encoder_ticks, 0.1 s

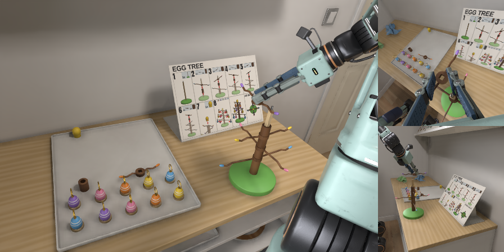R joints 59 17 6 109 47 68 -119, 432 -222 1087, 51 47 -72, 67 -74 -1, 31. Torso joints 355. Base. Camera -60 279 1424, 72 -41 -57, -45 -89 7
2720,2238,2116,3293,2578,2822,695,31,355,0,0,2048

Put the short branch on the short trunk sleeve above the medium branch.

2750,2255,2095,3252,2556,2872,681,19,355,0,0,2048
